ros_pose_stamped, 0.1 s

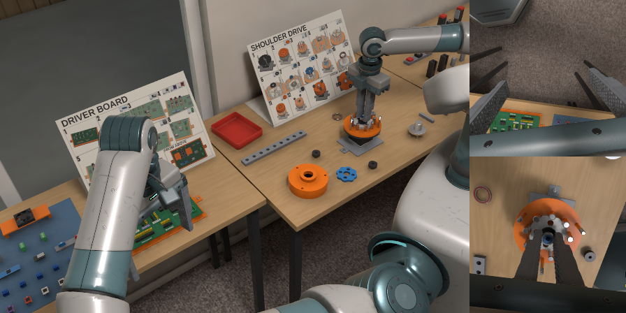R 469 -498 112, 0 0 -100, -97 25 0, 19. L 447 364 358, 0 0 -100, 0 100 0, 128. Base. Camera -40 654 1046, 51 -54 -66, -77 -63 -8
right_pose: {position: {x: 0.4686, y: -0.4982, z: 0.1119}, orientation: {x: 0.611, y: -0.792, z: 0.001, w: 0.002}}
right_gripper: {position: 0.0189}
left_pose: {position: {x: 0.4466, y: 0.3636, z: 0.3582}, orientation: {x: 0.001, y: -1.000, z: -0.001, w: 0.001}}
left_gripper: {position: 0.1280}
base: {forward: 0.0000, left: 0.0000, turn_left: 0.000}

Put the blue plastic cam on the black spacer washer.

right_pose: {position: {x: 0.4686, y: -0.4979, z: 0.1073}, orientation: {x: 0.611, y: -0.792, z: 0.001, w: 0.002}}
right_gripper: {position: 0.0004}
left_pose: {position: {x: 0.4469, y: 0.3637, z: 0.3580}, orientation: {x: 0.001, y: -1.000, z: 0.000, w: 0.001}}
